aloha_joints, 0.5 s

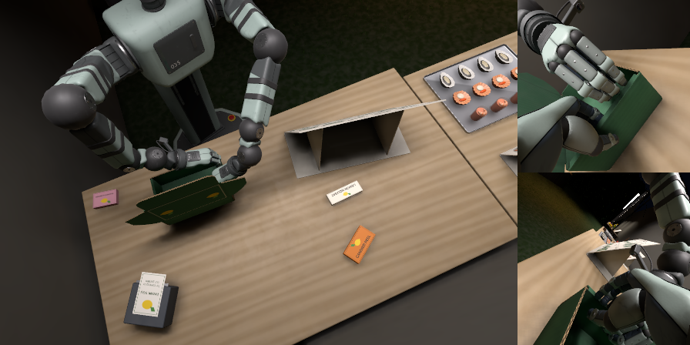R joints 130 18 -14 130 -53 2 -91, 391 -128 869, 11 26 -96, 39 88 28, 16, tips 13 25 104, 17 53 106, 3 54 105, -10 54 102. L joints 100 -5 55 67 20 -41 -107, 460 -131 835, -1 -1 -100, 41 91 -1, 4, tips 12 -29 105, 17 -46 106, 4 -45 105, -10 -45 102. Torso joints 689. Base. Camera 818 -199 1732, -32 18 -93, 63 78 -6
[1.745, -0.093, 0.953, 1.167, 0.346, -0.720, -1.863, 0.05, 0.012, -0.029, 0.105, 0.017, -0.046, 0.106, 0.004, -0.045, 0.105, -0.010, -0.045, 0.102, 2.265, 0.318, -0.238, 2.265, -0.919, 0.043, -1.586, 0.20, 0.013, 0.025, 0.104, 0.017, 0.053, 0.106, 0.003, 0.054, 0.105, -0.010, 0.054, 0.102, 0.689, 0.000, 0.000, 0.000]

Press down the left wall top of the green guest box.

[1.747, -0.093, 0.953, 1.168, 0.347, -0.720, -1.862, 0.00, 0.011, -0.047, 0.098, 0.017, -0.034, 0.101, 0.004, -0.040, 0.102, -0.011, -0.043, 0.101, 2.258, 0.317, -0.236, 2.263, -0.917, 0.048, -1.589, 0.20, 0.013, 0.024, 0.105, 0.017, 0.053, 0.105, 0.003, 0.054, 0.105, -0.010, 0.054, 0.102, 0.689, 0.000, 0.000, 0.000]
